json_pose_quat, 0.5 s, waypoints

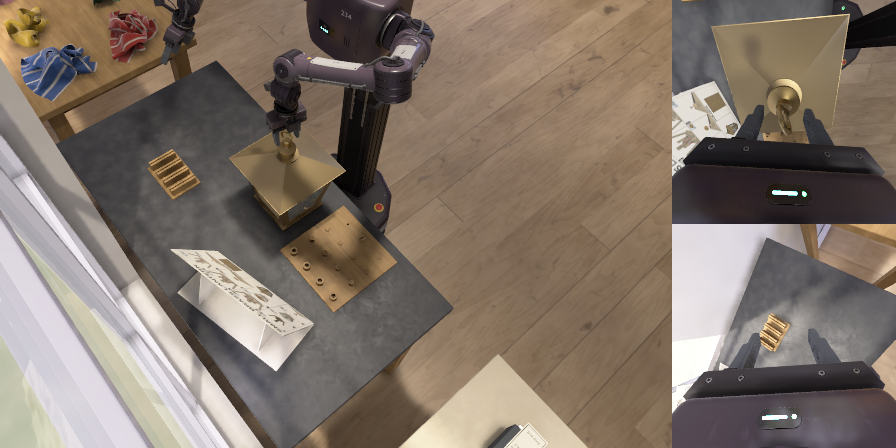R 452 -422 394, 42 -21 -88, -86 -41 -31, 69. L 430 61 371, 0 0 -100, -94 33 0, 57. Base. Camera 1183 762 1725, -40 -26 -88, -64 77 7
{"right": {"position": [0.452, -0.422, 0.394], "rotation": [0.029, -0.803, 0.545, -0.240], "gripper": 0.069}, "left": {"position": [0.430, 0.061, 0.371], "rotation": [0.000, -0.578, 0.816, 0.000], "gripper": 0.057}, "base": [0.000, 0.000, 0.000]}

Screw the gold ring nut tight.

{"right": {"rotation": [0.028, -0.803, 0.544, -0.240]}, "left": {"position": [0.431, 0.061, 0.371], "rotation": [0.000, -0.740, 0.672, -0.003], "gripper": 0.000}}
